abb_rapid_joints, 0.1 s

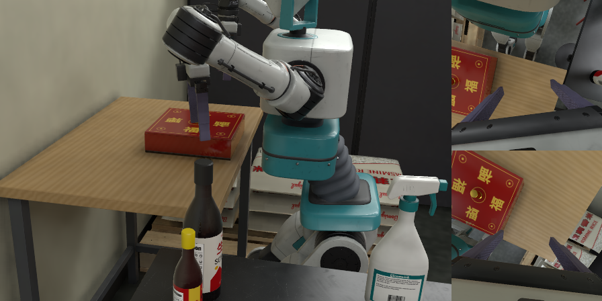R joints 107 79 -73 124 112 -113 33, 316 -339 172, 3 2 -100, 31 -95 -1, 125. L joints 129 45 -103 129 -54 85 101, 285 147 143, -8 -4 -100, -39 92 0, 128. Torso joints 263. Base. Camera 3 1379 562, 16 -92 -36, -98 -18 3
T_ROB_R: MoveAbsJ [106.7,78.5,-73.1,123.9,112.3,-113.1,32.8], vmax, fine, tool0;
T_ROB_R: g_MoveTo 125.5;
T_ROB_L: MoveAbsJ [129.5,45.4,-102.9,128.7,-53.9,84.8,101.4], vmax, fine, tool0;
T_ROB_L: g_MoveTo 128.0;
Set_torso [263.4];
Set_base [0.0,0.0,0.0];

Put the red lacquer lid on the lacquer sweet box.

T_ROB_R: MoveAbsJ [106.3,82.7,-72.1,122.0,110.7,-115.5,26.6], vmax, fine, tool0;
T_ROB_L: MoveAbsJ [129.5,45.3,-103.0,128.6,-53.9,84.9,101.4], vmax, fine, tool0;
